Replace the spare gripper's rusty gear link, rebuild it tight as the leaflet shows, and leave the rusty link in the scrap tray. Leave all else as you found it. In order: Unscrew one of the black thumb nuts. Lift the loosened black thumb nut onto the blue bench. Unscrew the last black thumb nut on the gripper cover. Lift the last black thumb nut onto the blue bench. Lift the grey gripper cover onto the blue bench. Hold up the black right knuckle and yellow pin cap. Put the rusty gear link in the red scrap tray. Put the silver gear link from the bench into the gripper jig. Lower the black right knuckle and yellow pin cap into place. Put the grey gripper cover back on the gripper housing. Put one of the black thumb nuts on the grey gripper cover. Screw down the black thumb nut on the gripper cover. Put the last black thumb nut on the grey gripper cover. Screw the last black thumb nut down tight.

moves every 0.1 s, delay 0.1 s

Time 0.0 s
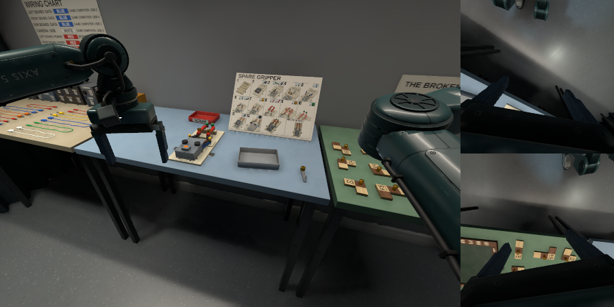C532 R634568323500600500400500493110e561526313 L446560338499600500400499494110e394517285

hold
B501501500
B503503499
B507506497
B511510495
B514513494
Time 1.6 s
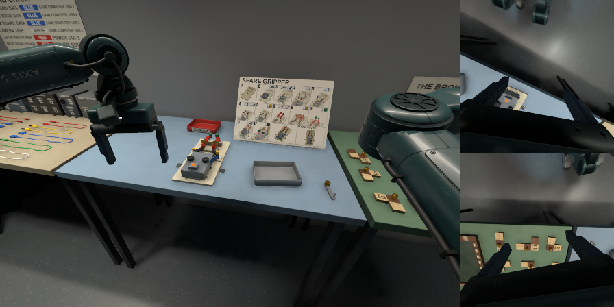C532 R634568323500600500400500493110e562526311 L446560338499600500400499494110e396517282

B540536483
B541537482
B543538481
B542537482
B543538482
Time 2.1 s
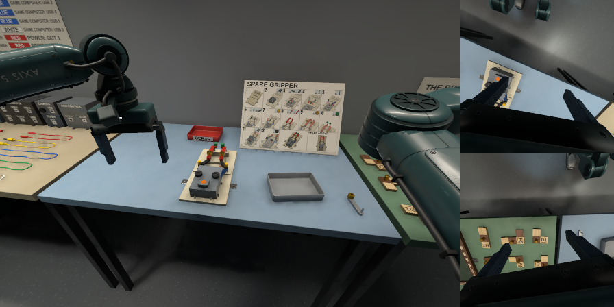C532 R634568324500600500400500493110e563526311 L446560338499600500400499494110e396517282

B542538482
B543538481
B542538481
B541537482
B539535483
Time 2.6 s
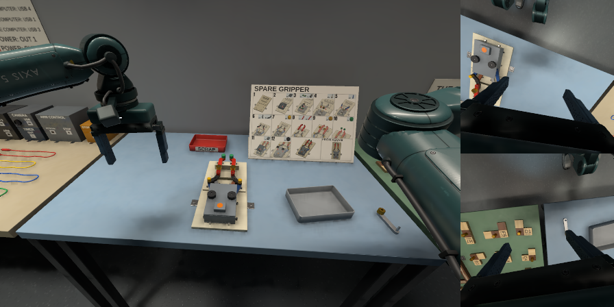C532 R634568323500600500400500493110e561526312 L446560338499600500400499494110e394517285

B538534484
B536533484
B534531485
B532529486
B530527487
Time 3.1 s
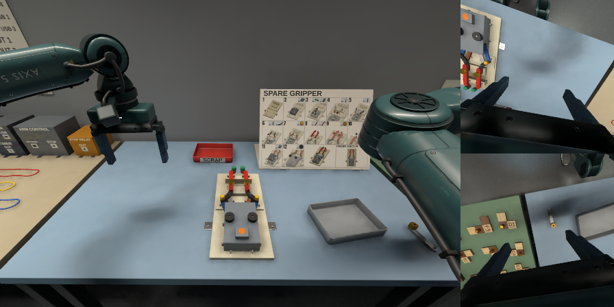C532 R634568323500600500400500493110e561526312 L446560338499600500400499494110e394517285

B527524488
B525522489
B522520490
B519518492
B515514494
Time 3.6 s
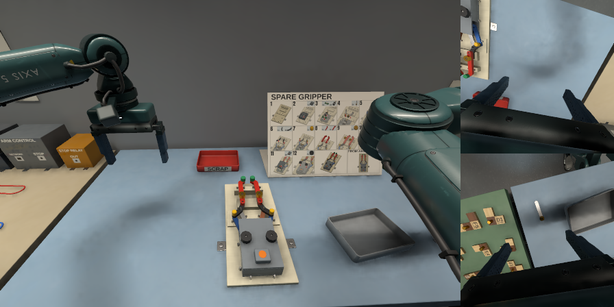C532 R634568323500600500400500493110e562526312 L446560338499600500400499494110e395517284

B512511495
B508508496
B505505497
hold
hold
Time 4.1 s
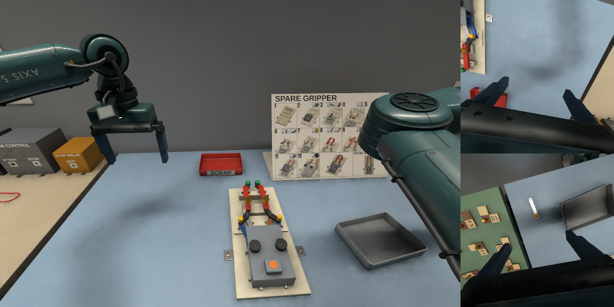C532 R634568323500600500400500493110e561526312 L446560338499600500400499494110e394517285

hold
hold
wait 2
R500500499499499500500
R501501497498498499500
R502502495497497499500
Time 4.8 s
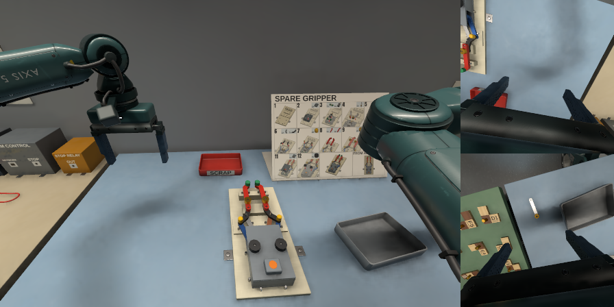C532 R634568323500600500400500492110e561526313 L446560338499600500400499494110e394517285

R502503494495496499500
R503504491493495498500
R504504490492494498500
R504504488491492498500
R504505486489491499500
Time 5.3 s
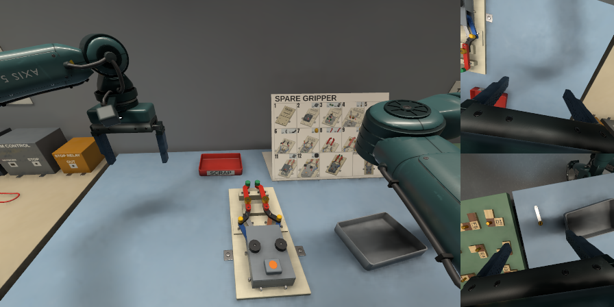C532 R635569319504599490401502484110e561529313 L446560338499600500400499494110e394517285

R505504484488490499500
R506503482486489499500
R506502481484488499500
R506501480483487500500e501521501
R507499479481486501500e499522500
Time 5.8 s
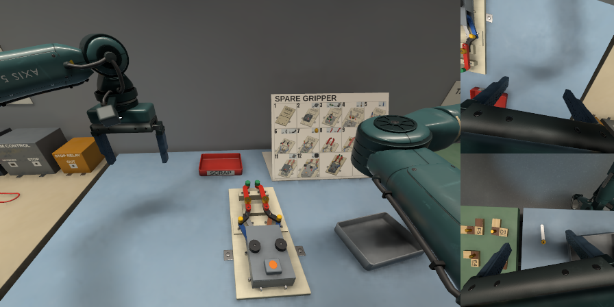C532 R638571311509595470406499467110e561536314 L446560338499600500400499494110e394517285

R507498478479485501500e499520500
R507495478477485503500e499520499
R506492478476485504500e501521499
R507489478474486505500e501526497
R507485479471487506500e502527496
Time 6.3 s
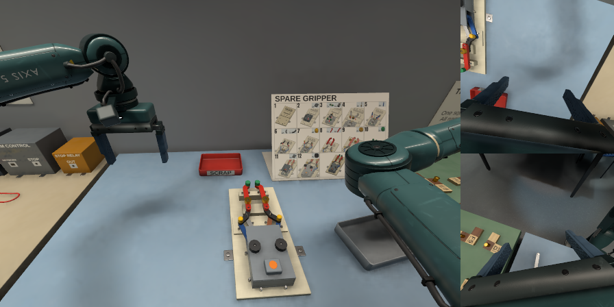C532 R642569298521574437420475445110e561548313 L446560338499600500400499494110e394517285

R508475481466488506500e504529494
R510461486463491500500e508532492
R510448495467497488500e514529491
R508443504477502476500e519519492
R505442510485502468500e522513492
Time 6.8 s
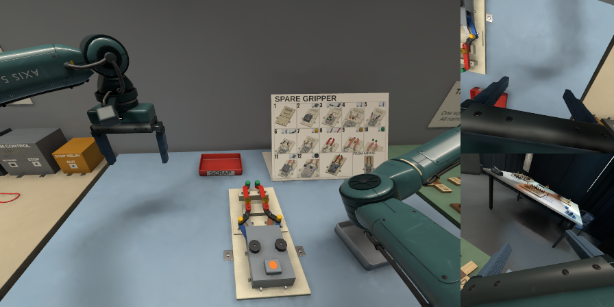C532 R647552290533525409428444458110e565563310 L446560338499600500400499494110e394517285

R500443514488501463500e523510492
R495446518489499460500e524510491
R490449522488498459500e524508490
R484452526486496459500e524507490
R478458531484494458500e524508488
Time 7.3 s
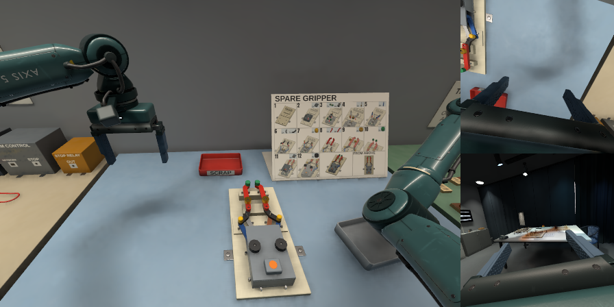C532 R646522299533479408406496467110e577568306 L446560338499600500400499494110e394517285

R474466535483492458500e525508486
R470475539481491458500e524506486
R467484542478489457500e525506485
R466495544475487458500e525506483
R465507546472485459500e525505481
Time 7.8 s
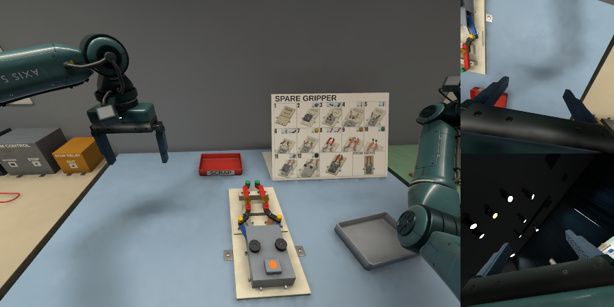C532 R630505319509432427433550445110e591572299 L446560338499600500400499494110e394517285

R467519544470484461500e525504480
R469529538469484462500e526503479
R469534527471487464500e528501475
R465532512478495467500e530499473
R460527503492508470500e527493474
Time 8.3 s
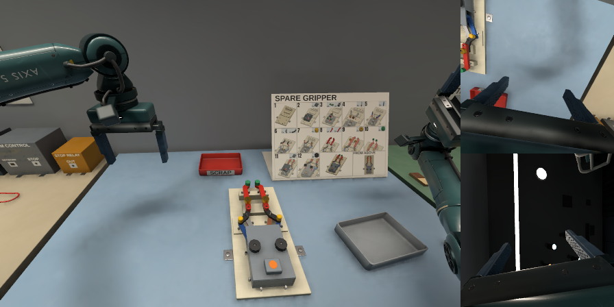C532 R612517340464413468491538408110e604574288 L446560338499600500400499494110e394517285

R463520500507519477500e521488484
R469514500517524483500e516486491
R477511500523524486500e510487495
R481512501526523487500e508487498
R484514502527520487500e506488498
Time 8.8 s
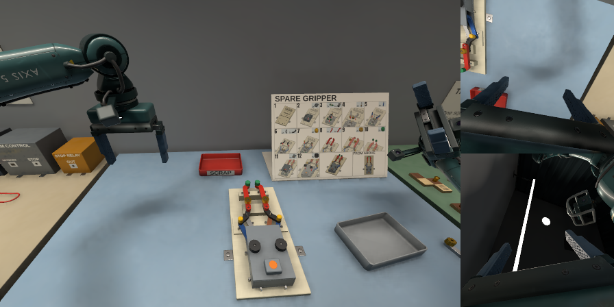C532 R594528340424438480478553418110e615569279 L446560338499600500400499494110e394517285

R486516501528519487500e508488497
R489517500529517487500e508489495
R492518500530514487500e506489496
R495520500530512487500e507488496
R497521499530510487500e507490494
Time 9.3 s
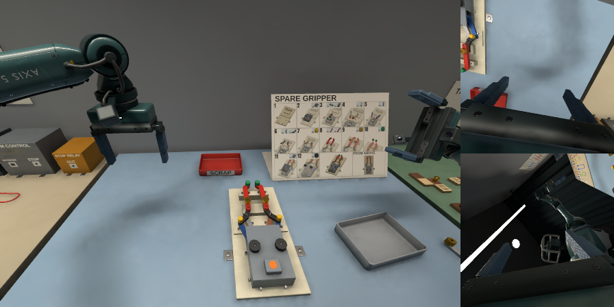C532 R588536341408465483474589462110e619562278 L446560338499600500400499494110e394517285

R500522498531508487500e508488494
R502522498531505487500e506489495
R504523497532503487500e506490495
R507524496531501487500e507489494
R510523495530498487500e505492494
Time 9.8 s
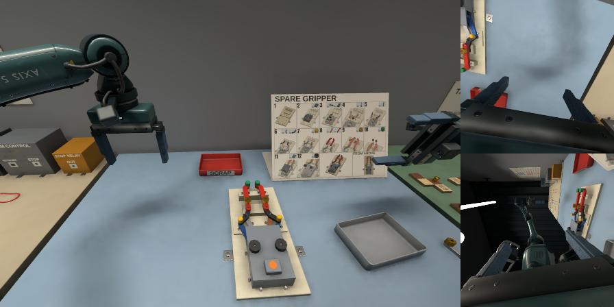C532 R587548340401498486495598521110e622557275 L446560338499600500400499494110e394517285

R512522495529496487500e504492494
R513521494528495488500e505492493
R515522493527493488500e505491491
R516521492526491488500e505491493
R517520492525490488500e505492492
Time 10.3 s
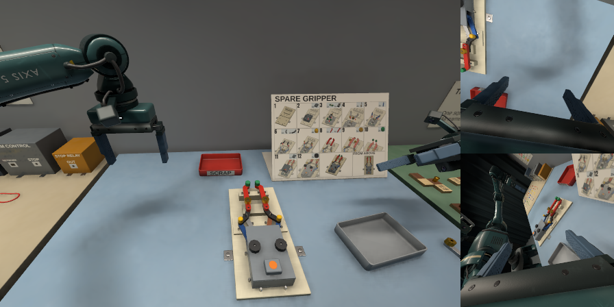C532 R594562337406530488512567574110e625552271 L446560338499600500400499494110e394517285

R518519491523489489500e505492492
R520518490522487490500
R521517489521486490500
R520516489519486490500e504494492
R520515489518486491500e504494491
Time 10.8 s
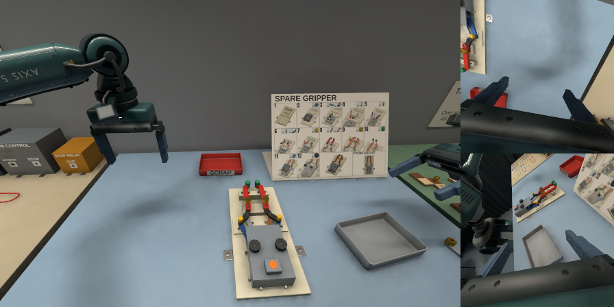C532 R605572331417554487502527596110e628548267 L446560338499600500400499494110e394517285

R521514488516485492500e504493494
R521514487515484492500
R521512488514484493500
R520511488512484494500
R519510488511484494500
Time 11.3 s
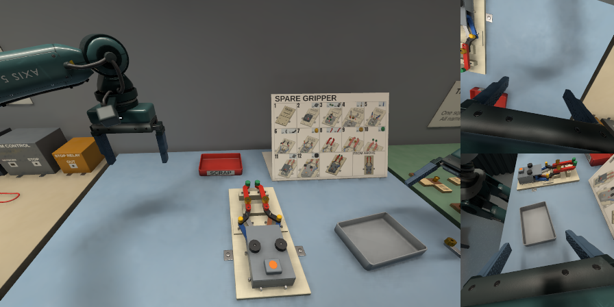C532 R616580325430570484475498597110e630546263 L446560338499600500400499494110e394517285

R519510488511484493500e504493492
R519509490510485493500
R519507492509485492500
R518507496509484491500
R519505501509484489500
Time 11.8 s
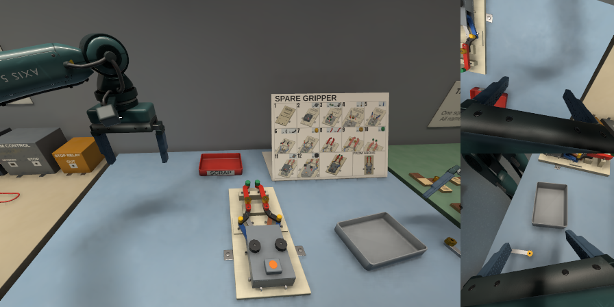C532 R626584320443580480450485585110e631543260 L446560338499600500400499494110e394517285

R518502506509486487500
R515499511509488486500e501495501
R513497514508490486500e500494503
R512495516508492487500e500495504
R510493517507494489500e499496504
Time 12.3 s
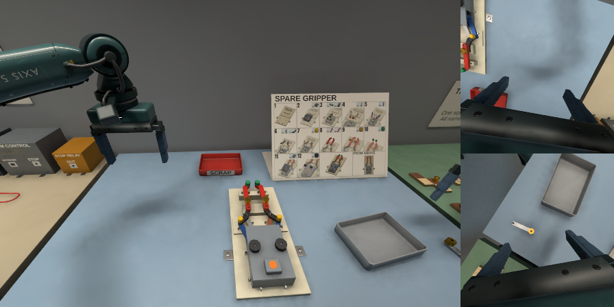C532 R635585322468593483426487566110e631541260 L446560338499600500400499494110e394517285

R508492516507495489500
R507492515506495490500
R507492513506496491500
R506492511505497493500
R505493509504498494500
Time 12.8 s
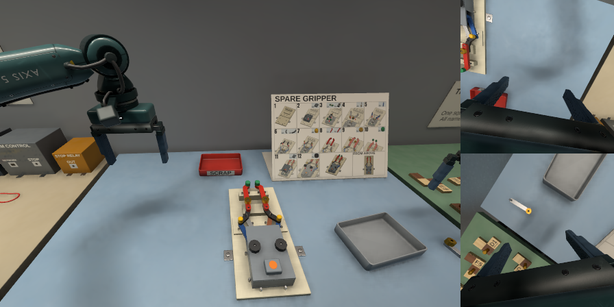C532 R641581332491599494417496555110e630540262 L446560338499600500400499494110e394517285

R504494508503498495500
R503495507503498496500
R502496504502499497500
R501498502
hold
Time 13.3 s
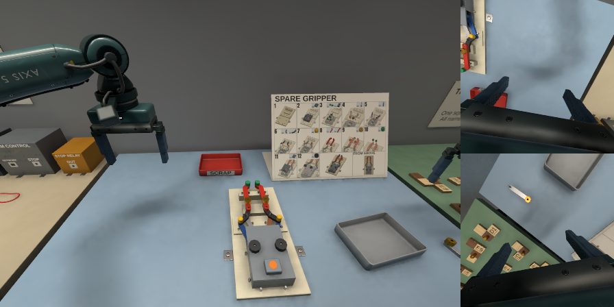C532 R643578336500600500415500552110e630539263 L446560338499600500400499494110e394517285

hold
hold
L505500498500503500460
L512500495500506500460
L523500489500511500460
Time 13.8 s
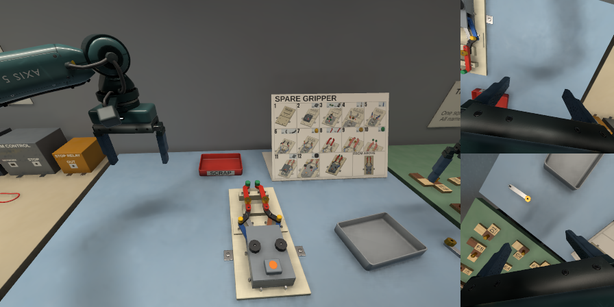C532 R643578336500600500415500552110e630539263 L447560337499600500400499496107e394517285

L533500485500517500460
L542500481500522500460
L548501478500525499460
L550508477500525499464e525498515
L550516477500525500500e529502517
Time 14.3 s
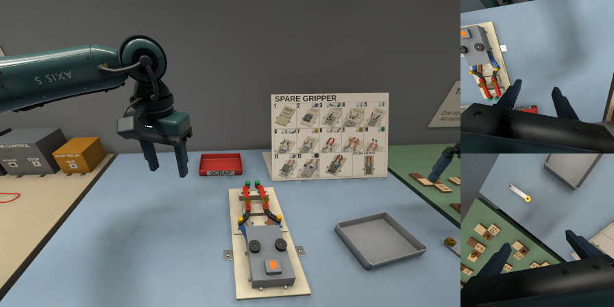C532 R643578336500600500415500552110e630539263 L466560329499600501404499529062e402516291

L551527477499526500500e531507518
L551535477499526499500
L550537477500525499500
L549536477500525499500
L544531480500523499500
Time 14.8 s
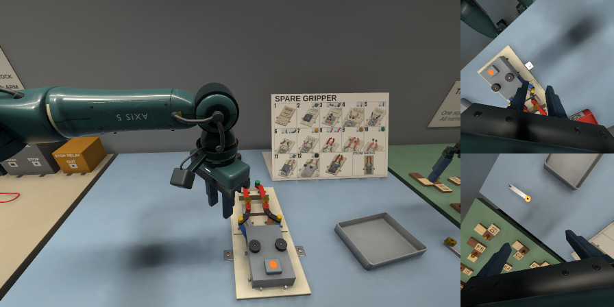C532 R643578336500600500415500552110e630539263 L497577315500600500433500574035e421521301

L537524484500519499500
L525516488500513500500
L515510493500508500500
L507504497
L502501499
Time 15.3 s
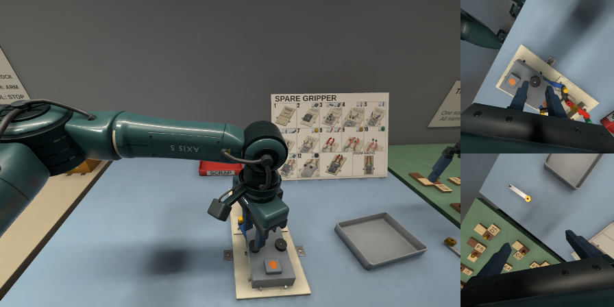C532 R643578336500600500415500552110e630539263 L511587309499600500455500589035e437527305

L500500500
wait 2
L500502499
L501504498501501501500
L501508498
L501512499
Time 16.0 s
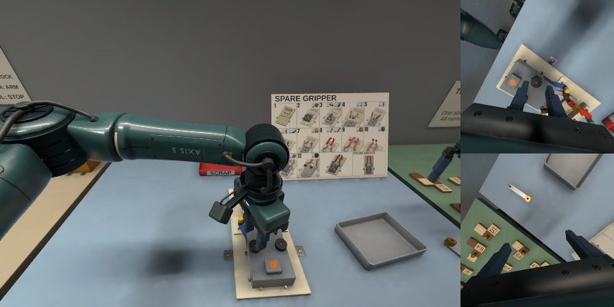C532 R643578336500600500415500552110e630539263 L512588308499600500456499590035e438528305

L500514500
L500513500
L500510500
L500506500
L500503500
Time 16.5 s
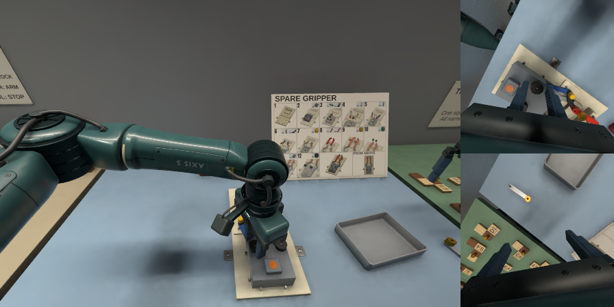C532 R643578336500600500415500552110e630539263 L512595308499600501456499590035e438531306

hold
hold
hold
L500500500500500500466
hold
hold
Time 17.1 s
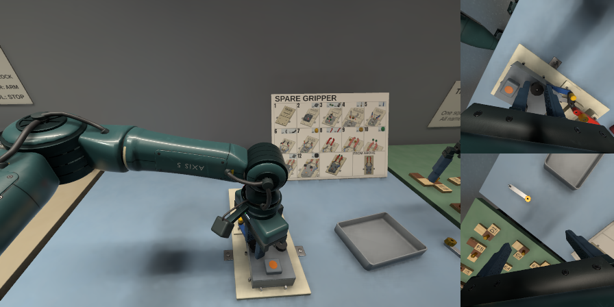C532 R643578336500600500415500552110e630539263 L512595308499600501456499590026e438531306

hold
hold
hold
L500500501500487500500e500495499
Re499498499 L500500501500464500500
L500500500500448500500
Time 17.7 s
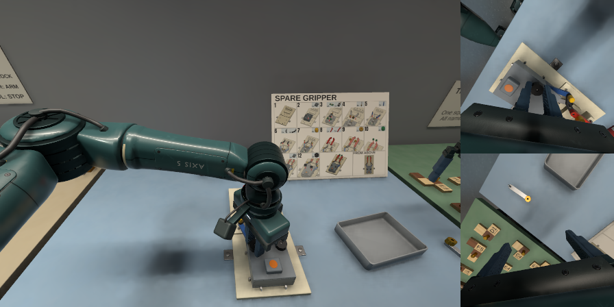C532 R643577336500600500415500552110e630539263 L512595308499600501443499582023e438530306

L500500500500444500500
L500500500500444500500
L500500501500443500500
L499500501500443500500
L499500501500443500500
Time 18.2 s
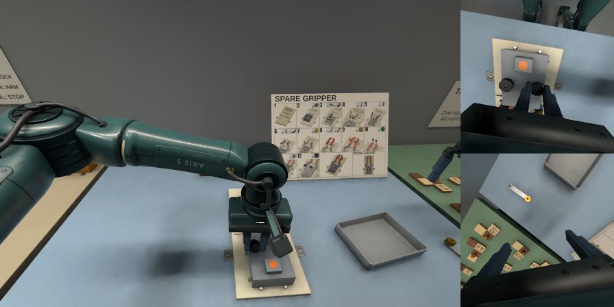C532 R643578336500600500415500552110e630539263 L512595308499600501400499502023e439528306

L499500500500443500500
L499500500500442500500
L499500500500443500500
L499500500500443501500e503490498
L499500500500443501500
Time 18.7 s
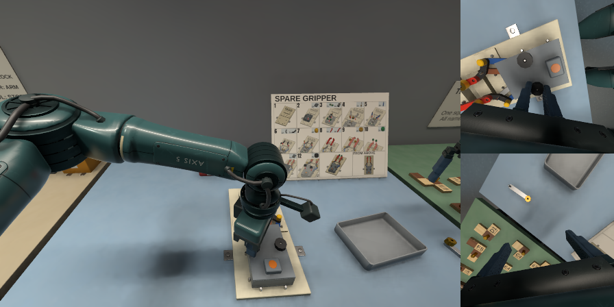C532 R643578336500600500415500552110e630539263 L512595308500600501461500408023e439525305

L499500500500443500500
L499500500500443500500
L499500500500443500500
L499500500499443501500e504488497
L499500500499443501500
